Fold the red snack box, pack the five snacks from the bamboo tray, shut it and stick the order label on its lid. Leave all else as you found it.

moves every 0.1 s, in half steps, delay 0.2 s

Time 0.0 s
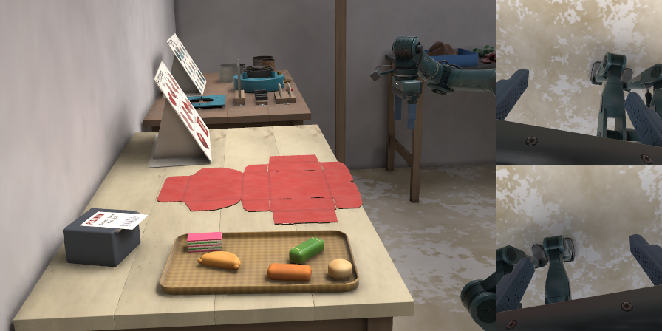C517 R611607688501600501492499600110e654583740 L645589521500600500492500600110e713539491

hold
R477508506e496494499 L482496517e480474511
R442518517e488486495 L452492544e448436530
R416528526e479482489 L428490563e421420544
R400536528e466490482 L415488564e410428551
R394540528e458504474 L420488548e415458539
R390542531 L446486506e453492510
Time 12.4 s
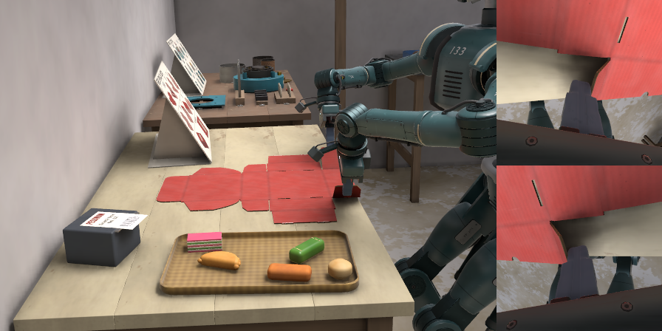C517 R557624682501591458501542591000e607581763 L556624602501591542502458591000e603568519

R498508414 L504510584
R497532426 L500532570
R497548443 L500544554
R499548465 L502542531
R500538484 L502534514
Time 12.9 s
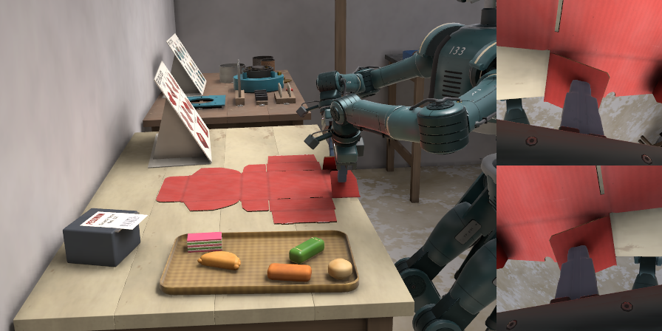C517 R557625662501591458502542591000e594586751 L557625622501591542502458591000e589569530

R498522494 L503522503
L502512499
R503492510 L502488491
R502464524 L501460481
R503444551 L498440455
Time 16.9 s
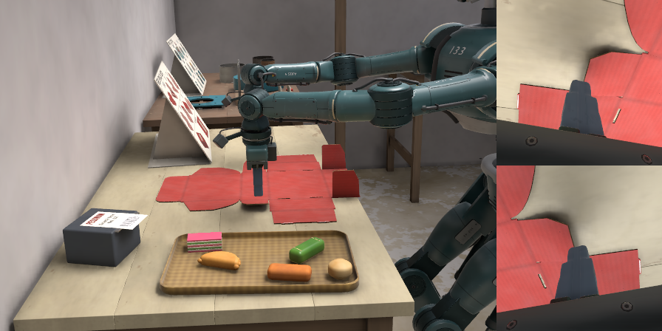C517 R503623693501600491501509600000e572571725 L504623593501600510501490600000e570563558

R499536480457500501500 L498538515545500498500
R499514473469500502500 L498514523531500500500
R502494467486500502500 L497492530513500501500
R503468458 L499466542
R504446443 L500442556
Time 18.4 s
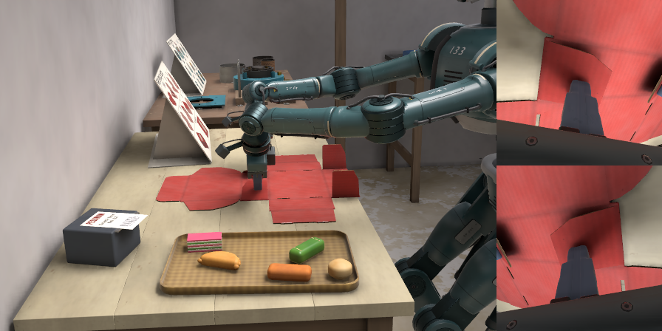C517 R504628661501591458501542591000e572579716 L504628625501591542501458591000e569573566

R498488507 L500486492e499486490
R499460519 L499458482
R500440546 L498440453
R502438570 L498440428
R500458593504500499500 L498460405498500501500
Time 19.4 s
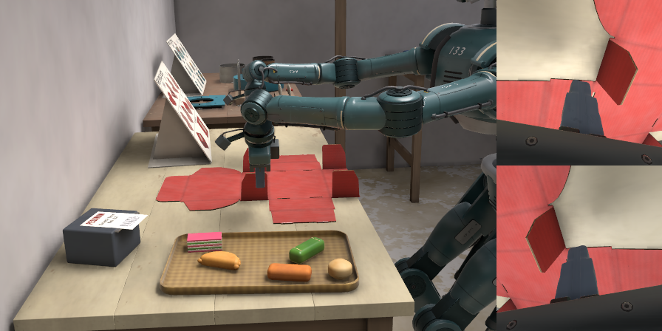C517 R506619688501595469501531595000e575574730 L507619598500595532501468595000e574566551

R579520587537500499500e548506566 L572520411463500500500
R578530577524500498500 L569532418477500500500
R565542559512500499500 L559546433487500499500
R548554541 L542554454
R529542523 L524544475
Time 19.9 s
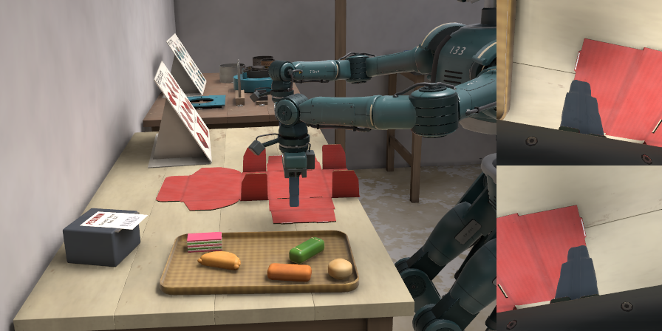C517 R526624710501600500501500600000e588574749 L525625575499600502501498600000e585562533

R511518510 L510520491
hold
hold
R502512501 L499512504
R504522501 L498522507500502500500
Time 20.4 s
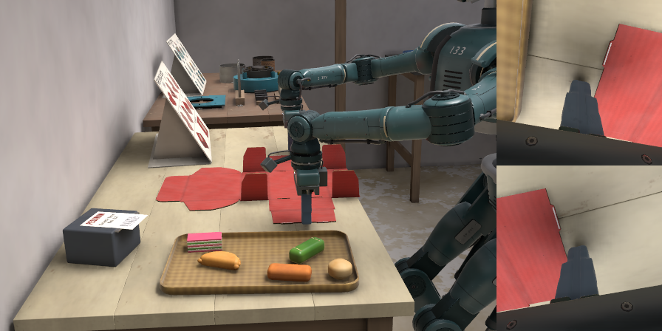C517 R531630714501600500501500600000e594576755 L530631571500600500501500600000e590565528

R502520491499502498500 L498518517
R499506480 L500504523
R495490483500500500500 L500492523
R496476493 L499478513
R497464490 L497462511
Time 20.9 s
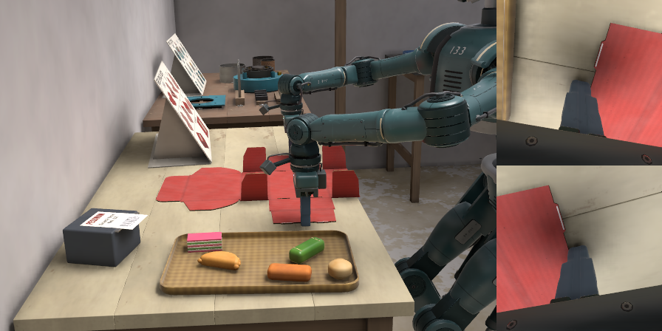C517 R531634712502600500502500600000e594578754 L529634573500600500501500600000e589566530

R500460485 L497458513
R499460480 L499458521
R500462475 L501460527
R500464469 L500464533
R500470467 L500470533e489482511
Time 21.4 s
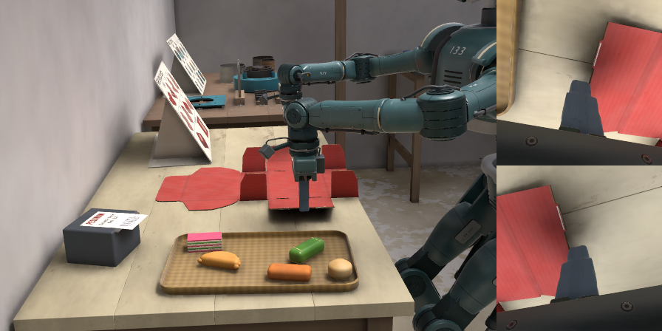C517 R531624710501600501502499600000e592575754 L529625576500600499501501600000e588563530

R500478467 L500478533
R498486476 L501486527
R498504499 L499504504
R499522521 L497524480
R501538535 L497540466
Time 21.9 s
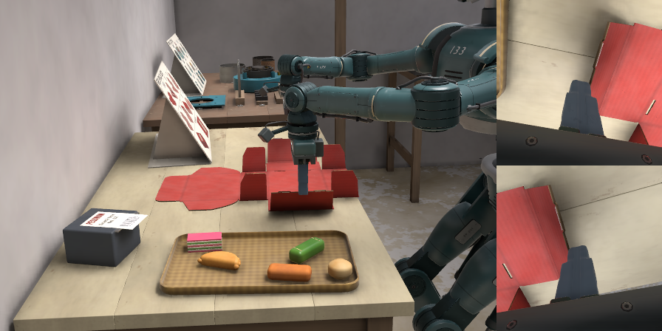C517 R531618705501600501502499600000e589573751 L529618582500600500501500600000e585559533

R500542539 L500542463
R500526546 L501526456
R501506549 L500506452
R500496533 L500498467
hold
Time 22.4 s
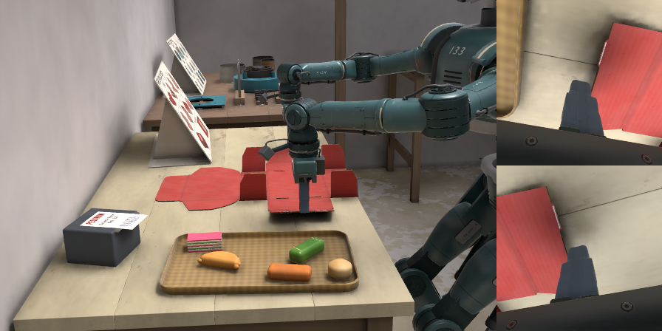C517 R531625715501600500501500600000e593575755 L529626572500600500502500600000e589562529

R501500502 L499500498
hold
hold
hold
R500480477500516500500 L528482528
R502458454500532500500 L558462555
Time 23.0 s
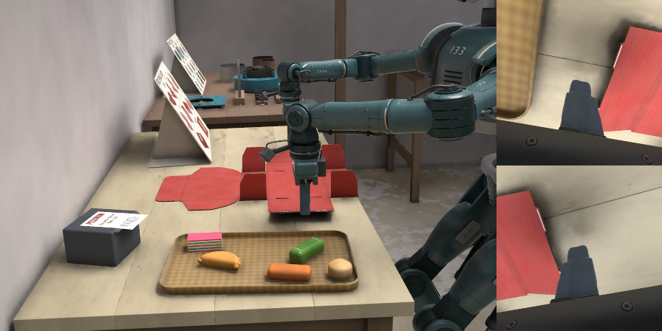C517 R531625718501600500501500600000e595574756 L529625569500600500502500600000e590562527

R506448445500538500500 L570452568
R509452448500540500500 L570454570
R509454448500540500500 L569454573
R509454446500538500500 L569454575
R505454447500538500500e474470478 L569456573e484476517
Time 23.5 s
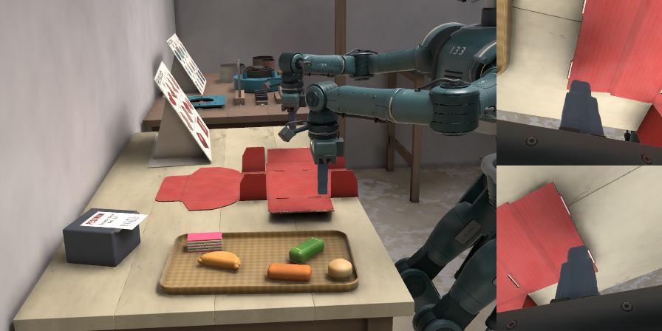C517 R532617709501600500523500597000e591572753 L540618580499600500502500600000e592559526

R500458452499540498540e474462478 L566460569e479474522
R486466454499544498540e472462472 L559470573501500502500
R470478456500544500540e467472461 L551482582502500506500
R452490459500546500540e464484451 L543492592503500510500
R442498461500548500540e462490444 L536500596501500512500
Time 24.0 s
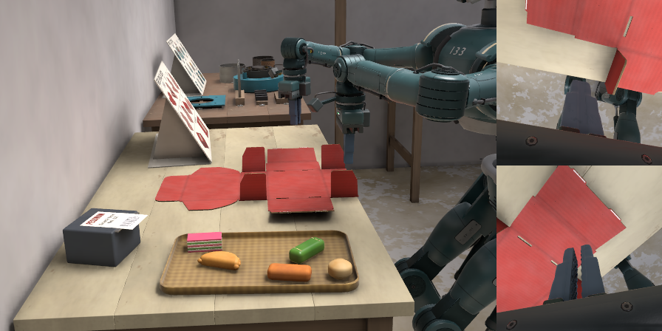C517 R532604694502600500560499580011e584565746 L559606601499600500501500600000e587554531

R438504461500550500540 L532504597501500512500
R435502459501550502540 L529504596501500512500
R436502461501550502533 L530500600502500514500
R439506464501548502500 L533500601502500514500
R447510471499542502500 L531506603501500512500
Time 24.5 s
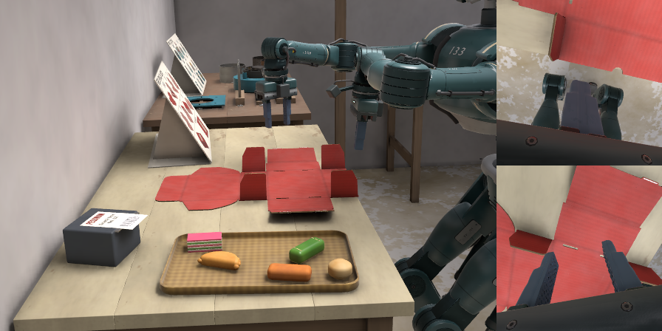C517 R517603683502600499588499547056e574561731 L568606626488599500501500600000e574551551

R455514477501536502500 L523518604502502514500
R469518483501530502500 L514528602502502514500
R479522485500524500500 L506532602502500514500
R484526488500522500500 L502532603502500516500
R487524489501518502500 L500530595502500516500
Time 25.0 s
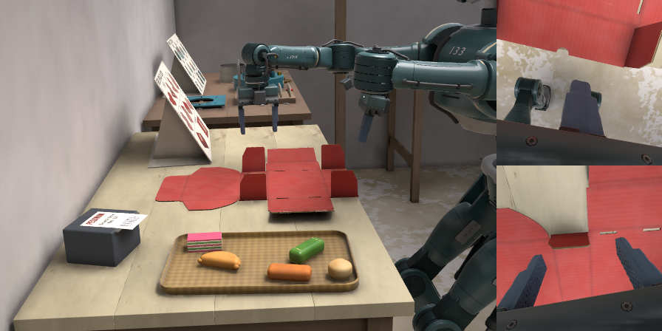C517 R505606676501600499599499512080e569560714 L574609653476597501502500600000e566550581

R494516491501510502500 L499520560501500510500
hold
hold
hold
hold
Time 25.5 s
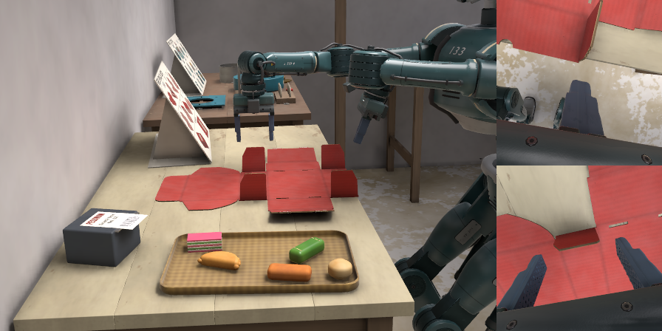C517 R502611673501600499600499499080e568562710 L574615672466594500501500600000e568552601

hold
R498526501 L492528500
R498554499 L484556502
R500562500 L480562501
R504550501 L479552499
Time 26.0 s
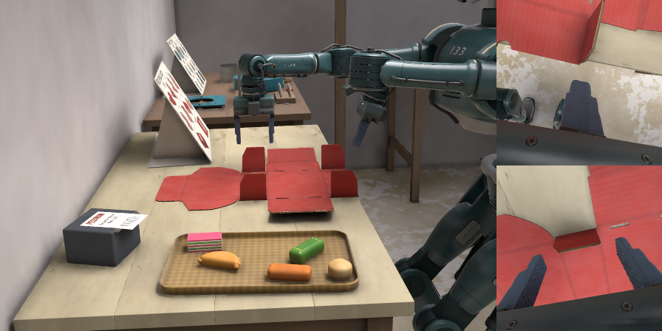C517 R502614673501600499600499499080e568563710 L573619672466594501501500600000e568553601

R511528501 L481532499
R515512500 L480514501
R512500499 L482498501501500504500
R510494497 L483486498501500510500
R510490499 L477478498500500516500
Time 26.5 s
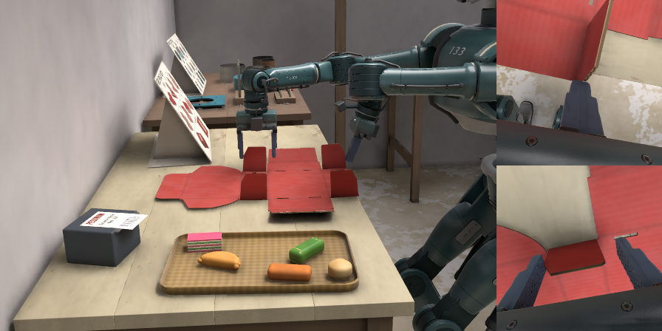C517 R504623674500600499600500499081e569568712 L568628672466594501502499600000e567559601

R515486500499500498500 L473474499501500520500
R520484499 L467474498500498523500
R524484498 L460476498500498525500
R529486499 L454480500500498525500
R531488498498500494495 L452484500500498525500
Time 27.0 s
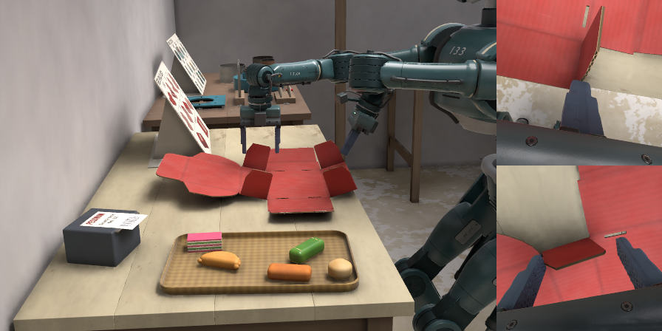C517 R506619673499600499600501498082e569567715 L565623672455589502502499600000e568554601

R532490498 L452488500500500523500
R534494497500500494492 L456490499500500523500
R535496499 L460492498499498521500
R535500499501500496495 L460496498499498521500
R533502500 L460500498501500518500
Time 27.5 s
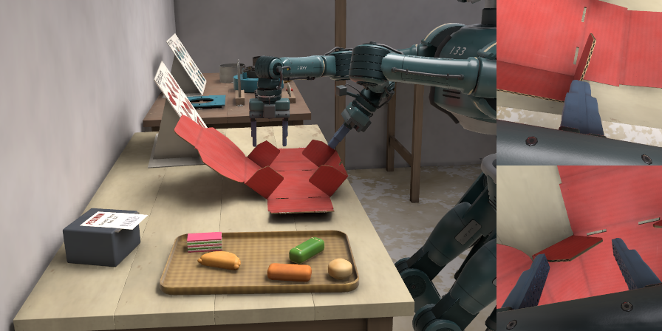C517 R513614673498600499600502498073e571566722 L555617673436577502503499600000e568550603

R535504499 L465504499501500518500
R533506500 L467508498500498515500
R531508498 L473512499499498511500
R520508499
hold
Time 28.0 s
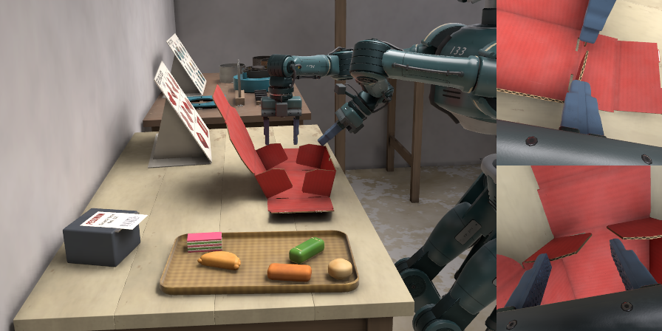C517 R521614673499600499600501498068e573567727 L547614673425566502502499600000e569548605

L496514499499500498500
hold
hold
hold
R509508502499498496500 L491516496499502496500
R517510502499498496505 L484516496499502498500
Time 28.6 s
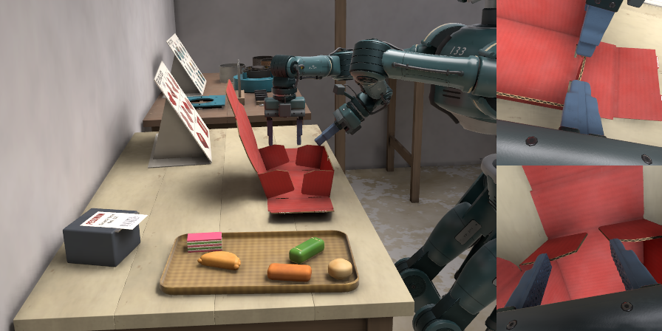C517 R523614672499600499600501498068e573568728 L546614673423564502502499600000e569548605

R521514501 L486516495
R519516501501502498493
R515516502
R509516502
hold
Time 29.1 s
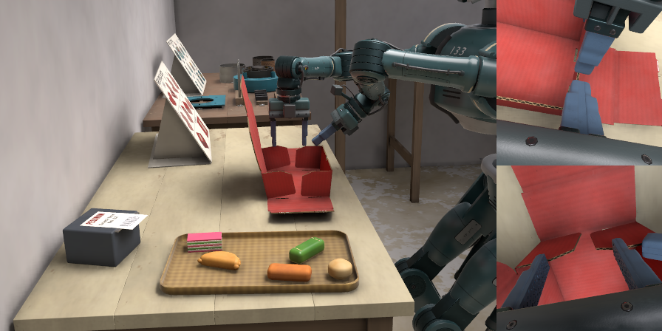C517 R527615673499600498600501498070e575569731 L543614672422563503503499600000e569548604

hold
hold
hold
R506514500501500498494 L537492482
L569470465498500494500
R504514501 L566458445502502491500
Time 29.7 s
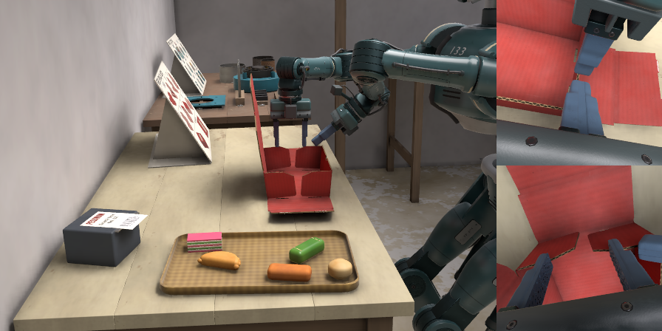C517 R527615673499600498600501498065e575569731 L544614672423563503503499600000e569548604

L543464429502502485500
L522478411504502476500
L511488400507504471500
L508488390506504469500
L509486384506506469500
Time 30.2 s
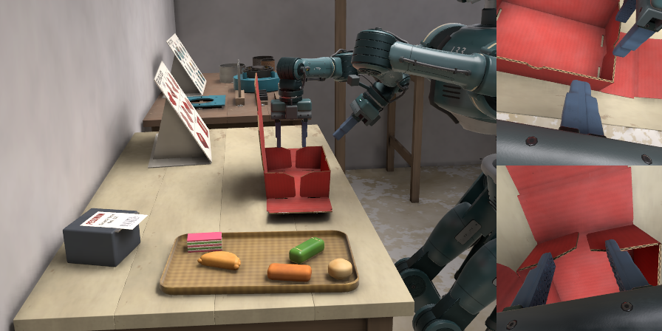C517 R528616673500600498600500498059e575569731 L557606655432573506505496600000e568541589

L504490383506506469500
L499494385508504469500
L498498389508504469500
L492500390508506469500
L476502395511506470500
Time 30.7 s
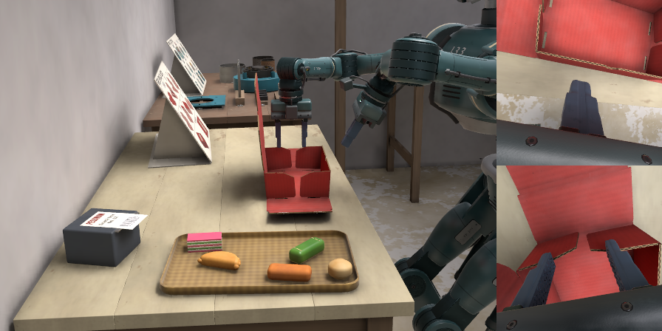C517 R528616673500600499600500498059e575569731 L559604625455588515508487599000e578540546

L458504397513504470500
L442504404517504471500
L427502412517504471500
L421502413517504471500
L422506417518504473500
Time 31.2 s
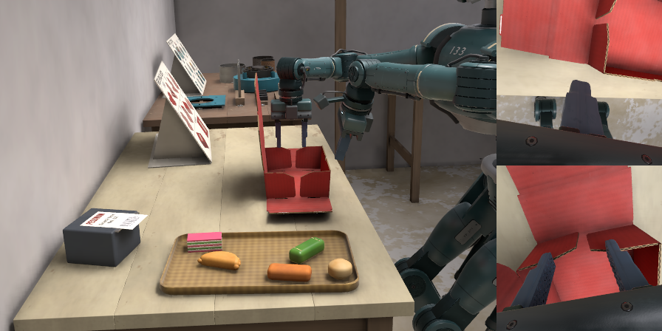C517 R528616673500600499600500498059e575569731 L551604600478594527507474596000e601549520

L432522421517504477500
L446542429512502484500
L457566439506502492500e482522511
L463586448501500498500e482524511
L472592466
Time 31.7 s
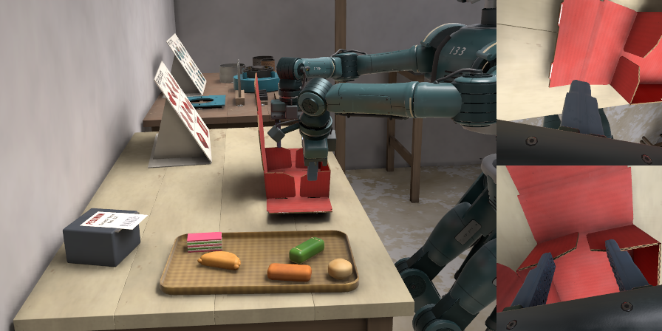C517 R528616673500600499600500498059e575569731 L533610577501590543502457590000e600555520

L482588478
L491554490
L497520495
hold
hold
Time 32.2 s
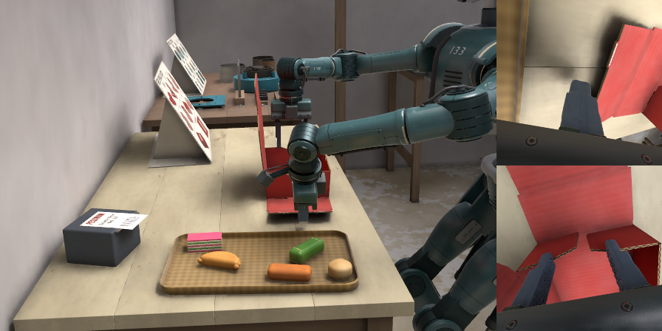C517 R528616673500600499600500498059e575569731 L528628570501590543502457590000e596561523

R504512501 L498514515498502501500
L496524526498504499500
R506512500 L500520531
L501502527
L500480523
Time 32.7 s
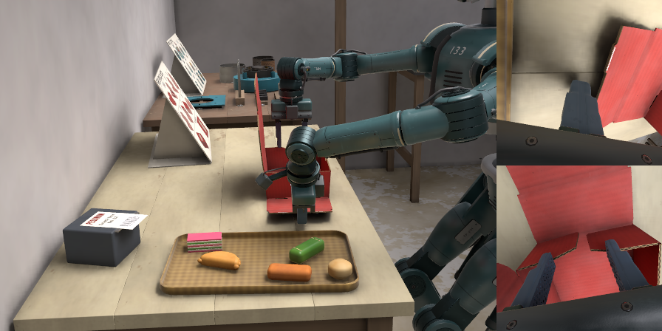C517 R528616673500600498600500498059e575569731 L527631573502591542503458591000e594562524

L499462519
L500456523
L501454527
Re500502500 L502450539e493474506
L506446546502500499540
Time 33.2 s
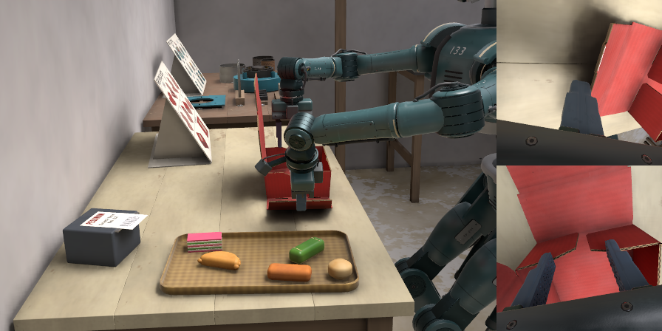C517 R528616672500600499600500498059e575569731 L527624579502591542503458591000e593560525

L505458536506500500540
L502474524510500499540
L500472546510500499540
L500464579504500499539
L500468595
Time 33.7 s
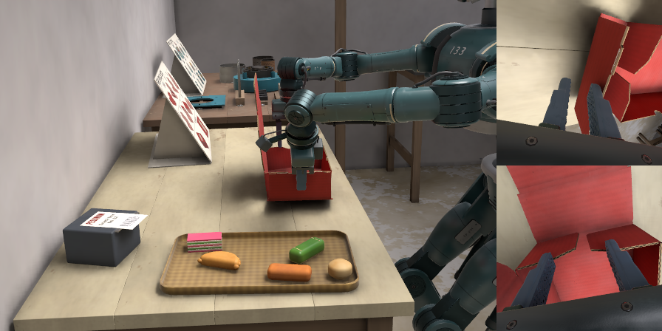C517 R528616672500600499600500498059e575569732 L528613588502589546503454589025e592556526

L501482591e467482538
L499498583
L496510578
L497526567
L501538549
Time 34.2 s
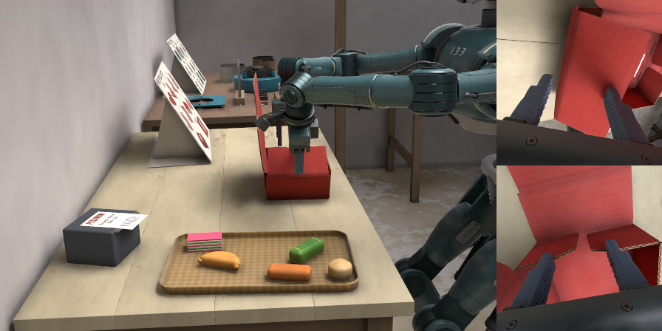C517 R528616672500600499600500498059e575569732 L528608611502588547503453588060e584553534

L502542531
L502540516
L502536506492500500503
L501532502485500500500
L498518501488500501497
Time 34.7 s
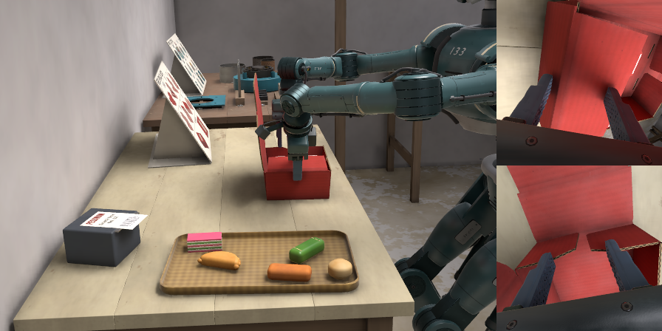C517 R528616672500600498600500498059e575569732 L528615620502588547503453588060e579556541

L498508499
hold
hold
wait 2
L500510500484500500490
L501516498465500501482
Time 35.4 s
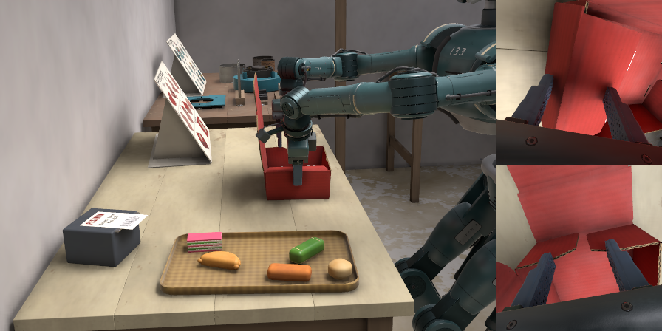C517 R528616672500600498600500498059e575569732 L528619620502591541503459591058e577556543

L502520491455500502500e472462559
L500522492455500502490
L499528490461500502500
L499532490471500501497
L497530490485500500500
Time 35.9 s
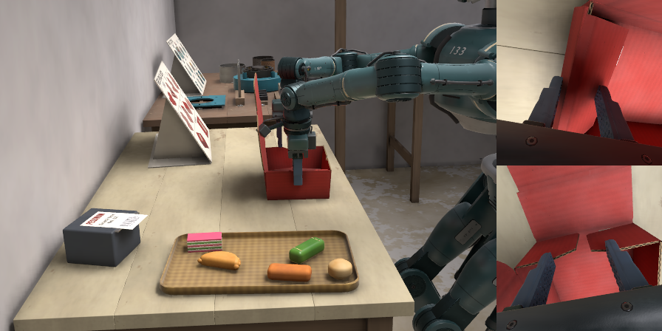C517 R529616672500600498600500498059e575569732 L529623619501600510503490599038e572549554

L498524494494500500464
L499514496
L499506498
hold
L501508502499500498500
